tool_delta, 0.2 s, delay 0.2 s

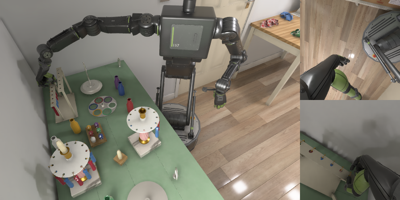R -619 738 828, 23 97 10, -90 25 -36, 12, tips 17 28 106, 17 66 108, 7 44 74, -10 40 66, -22 39 59. L 456 931 889, 17 62 76, -11 -76 64, 96, tips 15 12 123, 21 -106 124, 4 -106 125, -13 -107 122, -28 -104 102. Base. Camera 1630, -1 73 69, 100 1 0

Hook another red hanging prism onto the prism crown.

R500501502500500500495t501504501i501495500m500500500r500500500l500500500 L500500500500500500500 B500500500
